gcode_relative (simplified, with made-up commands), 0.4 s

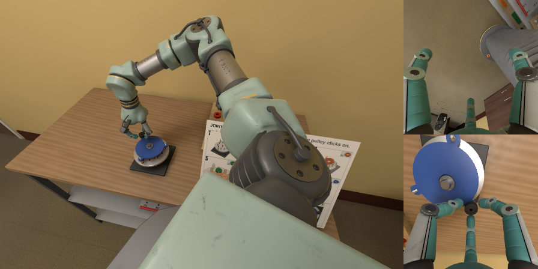R 519 -338 103, 0 0 -100, 100 -5 0, 34, tips 0 -25 146, 22 13 146, -22 13 147. L 346 292 384, 0 0 -100, 0 -100 0, 142, tips 0 82 147, 71 -41 147, -71 -41 147. Base. Head -58 48. Camera 68 -67 621, 35 -57 -74, -85 -53 0

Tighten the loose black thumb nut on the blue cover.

T1 G91 G1 X-0.1 Y0.4 Z-0.3 A0.0 B0.0 C-0.9 S24.2
T1 M100 (thumb) 0.0 4.1 0.0
T1 M100 (index) -4.6 -2.4 0.1
T1 M100 (middle) 4.1 -3.0 0.1
